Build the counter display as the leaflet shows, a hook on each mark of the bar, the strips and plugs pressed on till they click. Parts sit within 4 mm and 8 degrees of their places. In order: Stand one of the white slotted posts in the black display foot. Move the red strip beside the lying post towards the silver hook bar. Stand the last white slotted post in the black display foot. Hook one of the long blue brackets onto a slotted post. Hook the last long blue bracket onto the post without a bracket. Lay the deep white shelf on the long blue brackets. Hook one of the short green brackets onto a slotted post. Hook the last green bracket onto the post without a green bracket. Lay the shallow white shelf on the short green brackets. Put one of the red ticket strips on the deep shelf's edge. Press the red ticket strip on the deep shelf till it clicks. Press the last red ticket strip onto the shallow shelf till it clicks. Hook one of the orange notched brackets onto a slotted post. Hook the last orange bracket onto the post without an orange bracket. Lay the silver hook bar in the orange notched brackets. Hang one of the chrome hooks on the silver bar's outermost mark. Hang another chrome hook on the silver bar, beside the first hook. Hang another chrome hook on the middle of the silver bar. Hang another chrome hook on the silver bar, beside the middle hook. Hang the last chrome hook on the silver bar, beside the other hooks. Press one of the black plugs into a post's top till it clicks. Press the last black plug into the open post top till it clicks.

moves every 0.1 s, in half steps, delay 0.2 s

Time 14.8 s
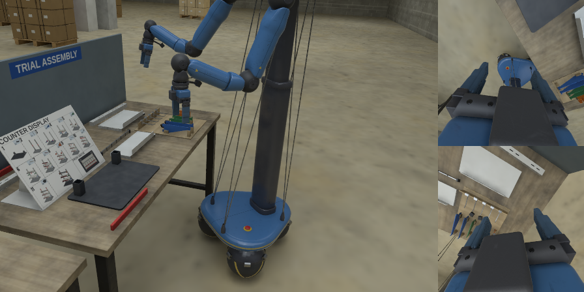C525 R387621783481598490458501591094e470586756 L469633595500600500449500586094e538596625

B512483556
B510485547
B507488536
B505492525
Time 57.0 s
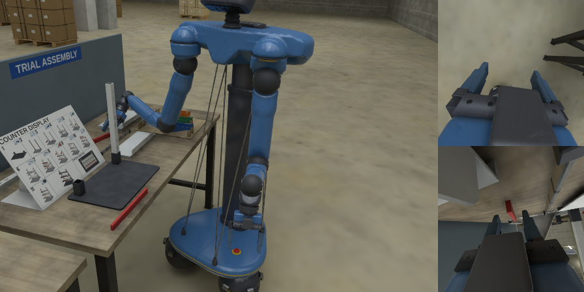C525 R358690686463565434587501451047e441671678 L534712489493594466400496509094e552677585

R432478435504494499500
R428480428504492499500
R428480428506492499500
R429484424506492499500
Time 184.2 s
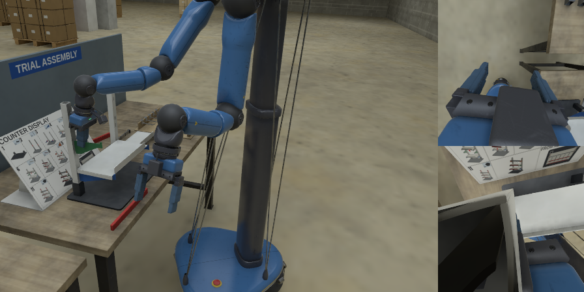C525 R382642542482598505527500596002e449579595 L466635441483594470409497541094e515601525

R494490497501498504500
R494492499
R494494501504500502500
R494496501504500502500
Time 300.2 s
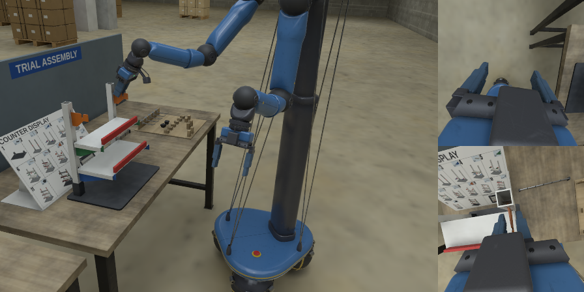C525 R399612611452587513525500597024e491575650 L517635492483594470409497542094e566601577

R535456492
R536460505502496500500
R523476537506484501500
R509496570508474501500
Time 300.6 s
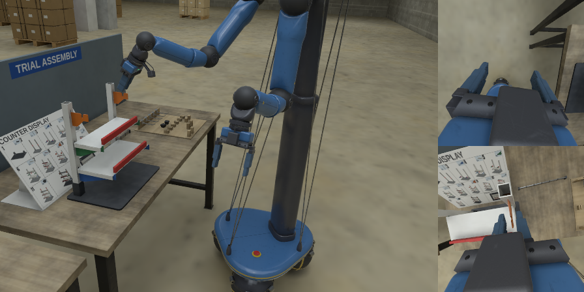C525 R405605610451586512525500597024e493576650 L517635492483594470409497542094e566601577

R501516585508470501500
R499528589508468503500
R499536587510468503500
R499540585510468501500
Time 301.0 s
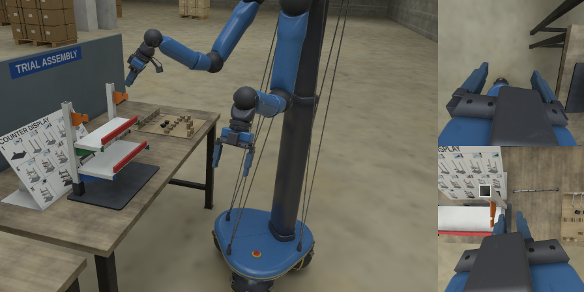C525 R407605624448585507505495600024e499584659 L517635492483594470409497542094e566601577

R502540581508468501500
R504542581508468503500
R508546582510468503500
R512548582510468503500
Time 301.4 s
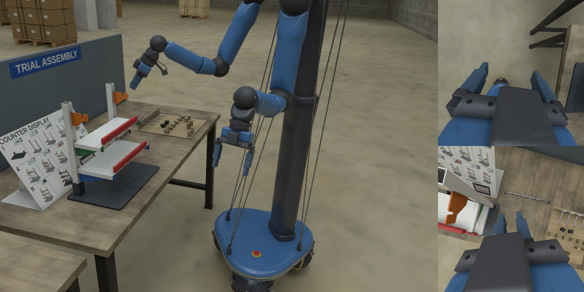C525 R407614643446584499481489597024e506592672 L517635492483594470409497542094e566601577

R514546580508468503500
R515540572508470503500
R513532558508476503500
R507520537504484501500
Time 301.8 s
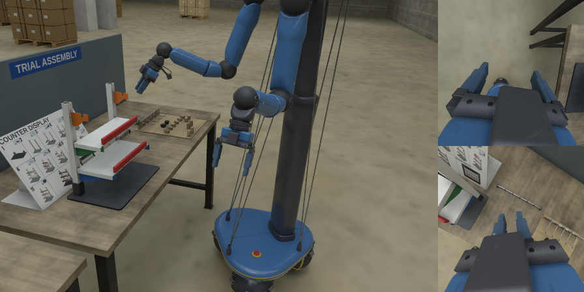C525 R410624660446583491458482589024e516597682 L517635492483594470409497542094e566601577

R504508517502494500500
hold
hold
hold
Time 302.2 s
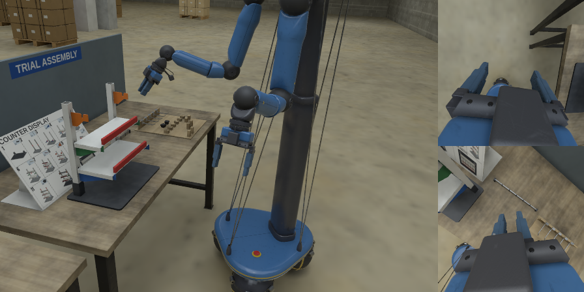C525 R411628667446583488449479584024e520598685 L517635492483594470409497542094e566601577

hold
hold
B503495504
B510485514
B517473525
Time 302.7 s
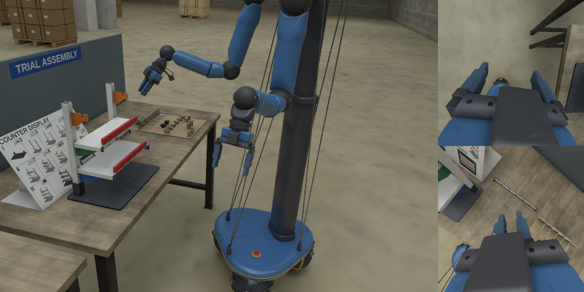C525 R411628667446583488450479584024e520598685 L517635492483594470409497541094e566601577

B524463534
B529455540
B533451544
B533451546
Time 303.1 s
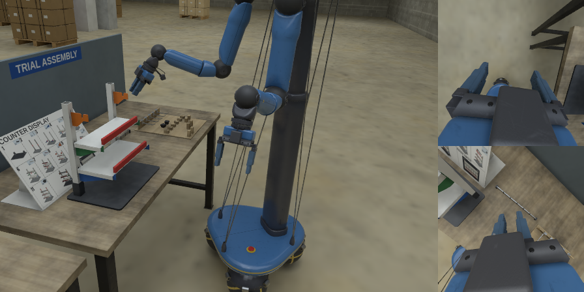C525 R399627663447583484443479579024e508598690 L519635497485594469406497534094e561601584

B531454544
B526460538
B521468530
B514479520
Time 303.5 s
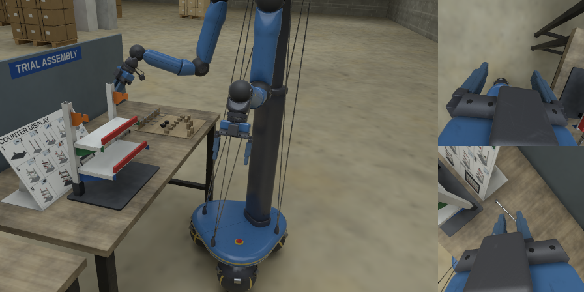C525 R376628656450583477433479571024e482598696 L518635508490594467402497521094e549601599

B506490510
hold
R508494497
hold
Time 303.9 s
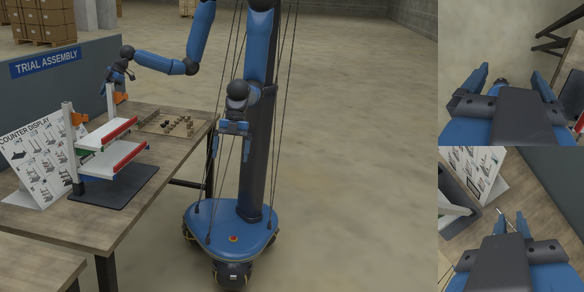C525 R369629652451583474429479567024e470598698 L518635512492594466401498516094e543601606

hold
hold
hold
hold
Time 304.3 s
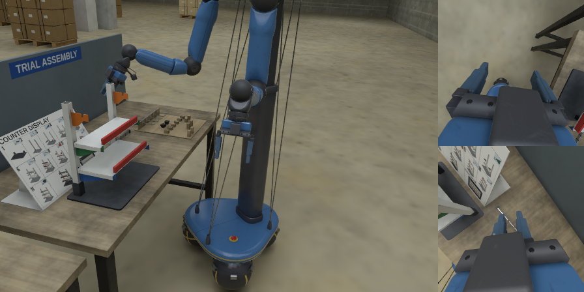C525 R370628651451583474429479567024e470598698 L519635511492594466401497516094e543601606

hold
hold
hold
R500508500e500508500 L500508500e500508500
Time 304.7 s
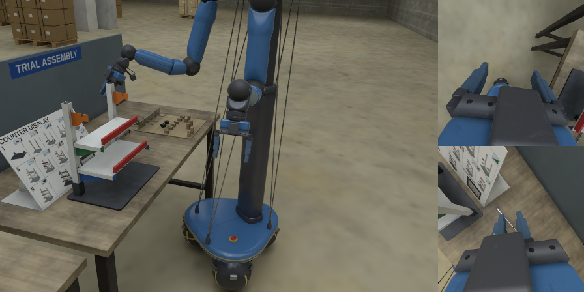C525 R370628652451583474429479567024e470598698 L519635511492594466401497516094e543601606

R498522502e500522500 L498520502e500522500
R498538502e500536500 L498536502e500536500
R500548500e502542500 L500548500e500542502
R502552498e502542500 L502552500e502542502
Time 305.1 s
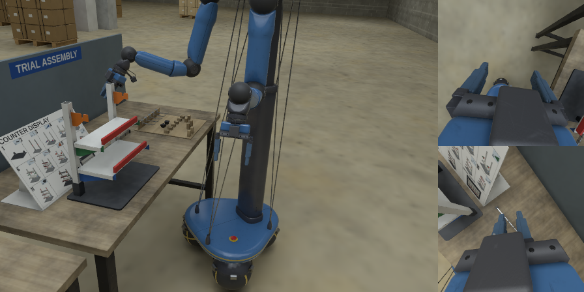C525 R370631652451583474429479567024e470601698 L519639511492594466401497516094e543603606

R502544498e502540500 L502544500e500540502
R500538500e500540500 L500540500e500540500
R500536502e500540500 L500538500e500540498
R500538502e500540500 L500538500e500540498
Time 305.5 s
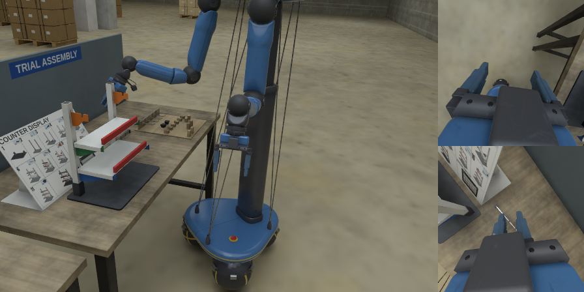C525 R370643651451583474429479567024e471612698 L519650511492594466401497516094e543614606

R500538500e500540500 L500536500e500540498
R500530500e498540500 L500530500e498540498
R500514500e496528498 L500516500e499528496
hold
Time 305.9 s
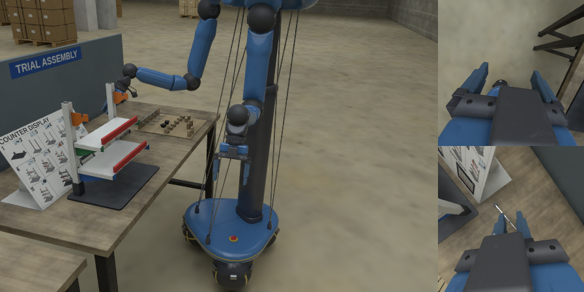C525 R370651652451583474429479567024e471619698 L519658511492594466401497516094e543621606

hold
hold
hold
R508518519501490494504
